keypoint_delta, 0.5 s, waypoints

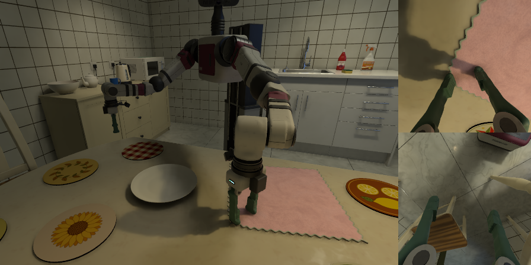R -465 388 1082, 0 100 0, 40 0 -92, 100. L 103 370 408, 0 100 0, 81 0 58, 41. Camera 1149, -1 37 93, 100 1 0

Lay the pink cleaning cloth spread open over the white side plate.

R500500498500500501500500501 L497505498490500492510500506
